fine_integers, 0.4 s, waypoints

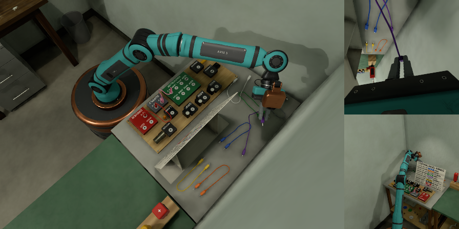R 924 491 192, 56 -49 -67, 66 75 0, 11. Camera 1059 23 1019, -39 18 -90, 55 84 -7
92380,49117,19229,8235,21840,-3680,1080

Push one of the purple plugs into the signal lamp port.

90085,52010,31196,3761,22806,-1730,0
